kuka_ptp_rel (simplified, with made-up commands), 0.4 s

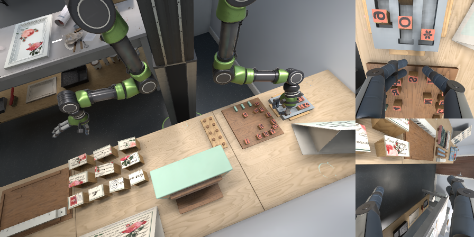R joints 70 -15 125 0 -100 0, 217 -595 1083, 26 -72 -65, 22 -61 76, 126, tips 0 -75 146, 12 74 147, -12 74 147. L joints 78 -5 94 36 -76 105, 215 567 920, -4 0 -100, 99 15 -4, 31, tips 0 24 145, 12 -23 147, -12 -23 147. Torso joints 828. Base. Camera 611 -22 1799, -46 -2 -89, 15 98 -10

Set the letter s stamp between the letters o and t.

L: PTP_REL {A1 -1.42, A2 -3.10, A3 2.01, A4 -0.03, A5 1.59, A6 0.43}
L: GRIP(30.7)
